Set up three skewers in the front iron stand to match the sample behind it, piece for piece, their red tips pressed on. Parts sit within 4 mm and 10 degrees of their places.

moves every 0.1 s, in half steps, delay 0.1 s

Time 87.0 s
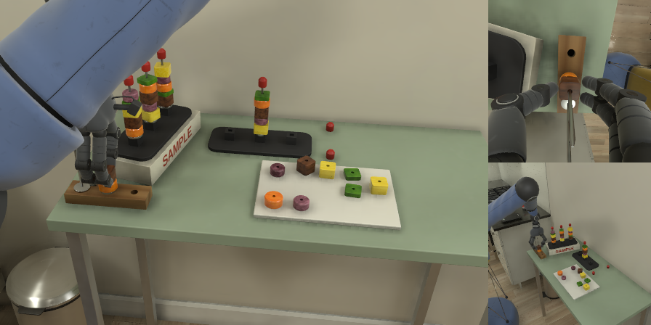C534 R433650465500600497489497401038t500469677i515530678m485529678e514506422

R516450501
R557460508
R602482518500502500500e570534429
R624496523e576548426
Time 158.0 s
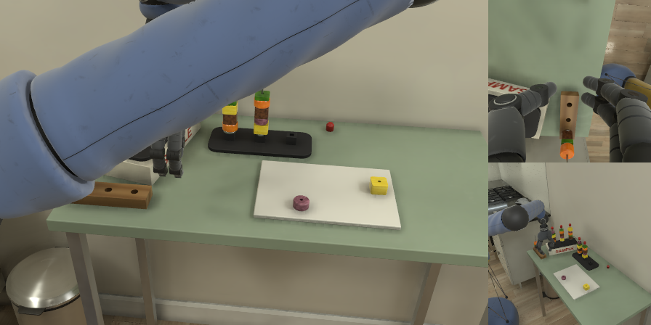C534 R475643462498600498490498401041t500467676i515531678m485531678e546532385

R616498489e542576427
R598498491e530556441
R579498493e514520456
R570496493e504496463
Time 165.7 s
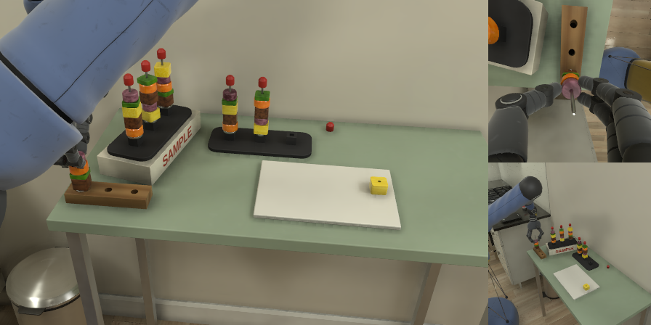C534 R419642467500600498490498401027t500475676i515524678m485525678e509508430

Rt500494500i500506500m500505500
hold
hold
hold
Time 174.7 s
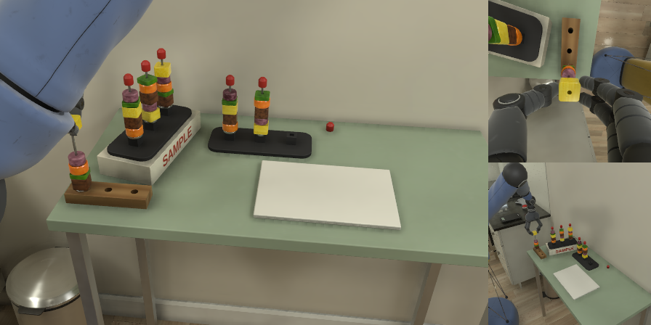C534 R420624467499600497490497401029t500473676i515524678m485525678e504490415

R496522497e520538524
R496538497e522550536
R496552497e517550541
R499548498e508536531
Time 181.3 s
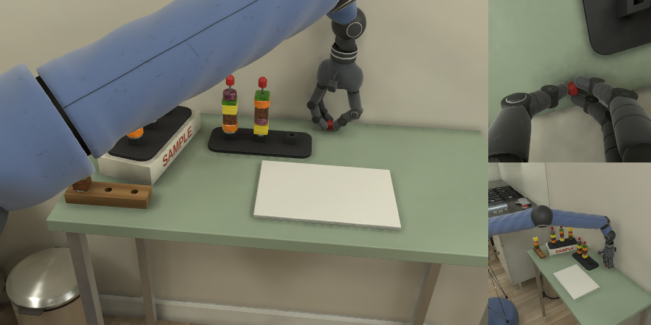C534 R559660539498600507410495544005t500487673i515517676m485511674e527540429

R496388497e484464503
R488376493500498500500t500513495i500483494m500495499
R474376488500496500500i500481493
R450392475497488499500
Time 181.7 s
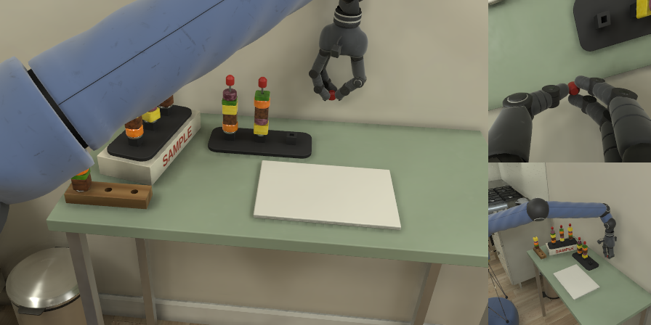C534 R556635538498600508410495543003t500488674i515517677m485509674e526528424

R424414461497476499500t500514494m500496499
R405438450498468501500
R395456444498464501500t500513495i500482493m500497500e511472453
R388470443498460501500t500512495i500484494m500498500e511480457
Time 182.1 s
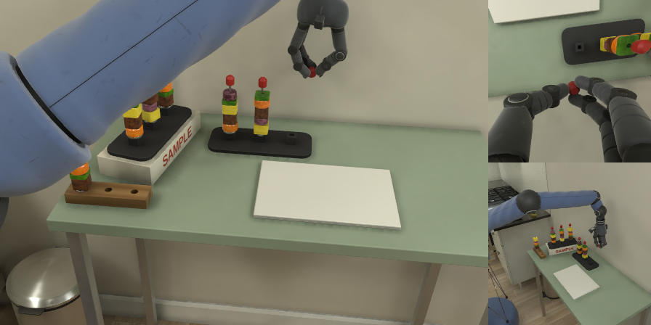C534 R537621528497600507403496522003t500488674i515517678m485509675e527517412

R387480443498456501500t500511495i500485494e509482463
R386486442498454501500t500509496m500499500e507484468
R386492442498454501500t500508496i500486495e505486473
R385494440496450502500t500507497i500487495m500501500e503488479
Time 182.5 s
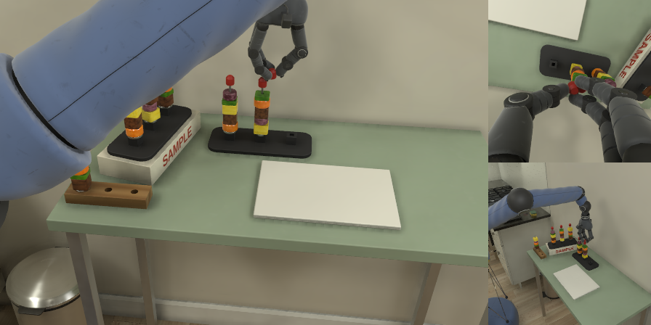C534 R513618516496600506401497488003t500488674i515517678m485509676e529512402

R386496442497448504500
R384498442499448503500t500506497
R384498442498448501500i500485494
R385496440498448501500t500507497
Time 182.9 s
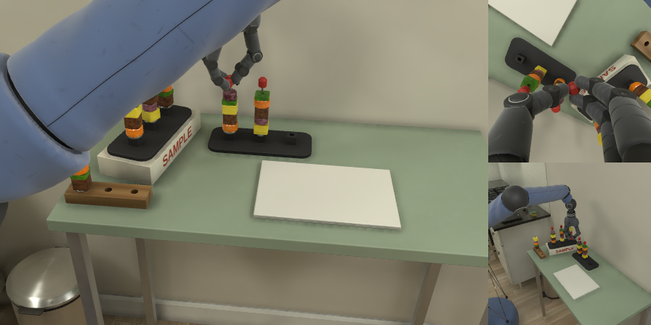C534 R489618503495600503413497451003t500488674i515515677m485511676e528508398

R385496440499448503500t500508497i500487495m500498500e491488500
R385498440497448504500e490490507
R385498440496450502500i500491497m500495498e484484512
R384498442499452503500m500495498
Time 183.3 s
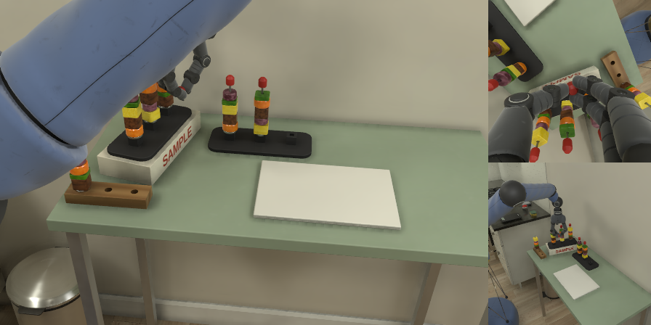C534 R464618490494600500437497422001t500488674i515514677m485511676e525503399

R383498441499452503500t500507498i500492498
R384498438498454501500t500506498m500496499
R385498440499458503500i500492497m500497499
R386498442497460504500t500506497i500493497m500497499e468482531
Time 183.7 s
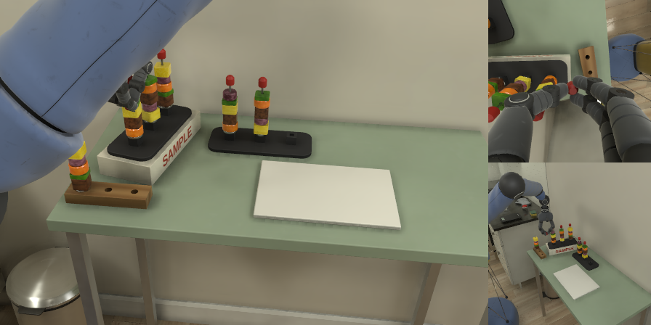C534 R439618478495600499467497406003t500487675i515514678m485511677e516495403

R387498441497464504500t500505498i500494498m500498499e464482535
R408510451499472503500t500504498i500495498e468488535
R440528467499482503500m500498500e489514538
R470526483499490503500e508530531
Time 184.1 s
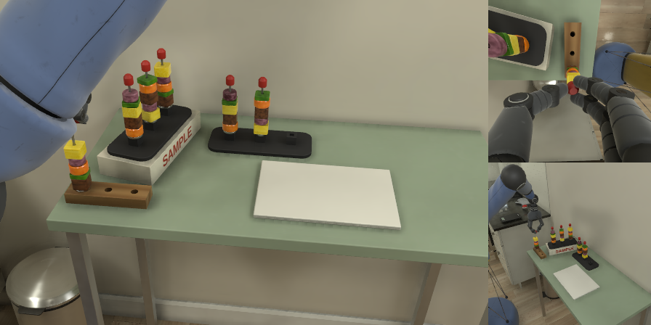C534 R421621468496600497487496401005t500486675i515515678m485512677e508492412

R490512494m500498499
R496500497t500504499m500499499
Rt500502499i500496498
hold
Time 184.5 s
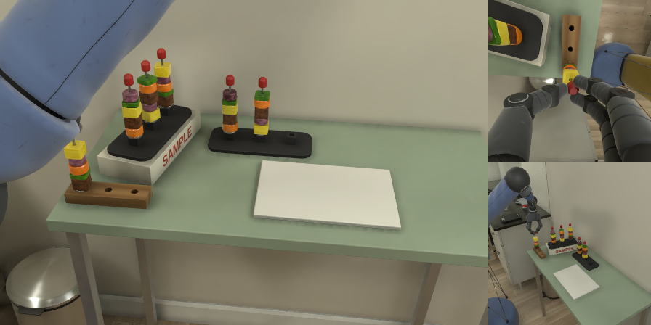C534 R420623467495600497489496401005t500486675i515515678m485512677e509494413

Rt500503499
R497500499t500504499i500495498m500499500
R497506499t500505498
R496512500i500494498
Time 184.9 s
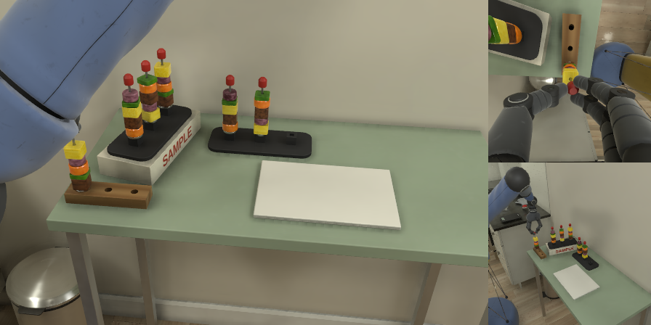C534 R419624468494600496489496401005t500486675i515515678m485512677e509494414

R496516500
R497516499
R499516498t500504499
R498516496
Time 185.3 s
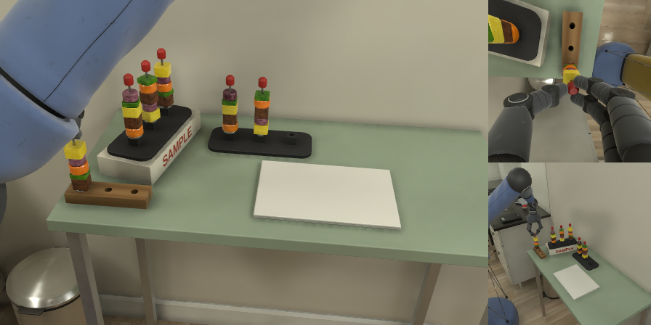C534 R419627468494600496489496401005t500486675i515515678m485512677e509496416

hold
R499512498t500505498m500498500
Rt500507497i500494498m500497499
Ri500493498
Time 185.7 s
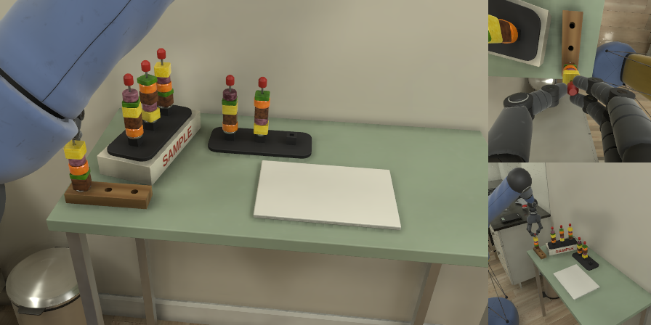C534 R419628468494600496489496401004t500486675i515515677m485511676e509496417

R499508498t500508497i500492498m500496499
R499500498t500509497
R498492496t500509496i500491497m500495499
R498484496
R498480496t500507497i500492497m500496499
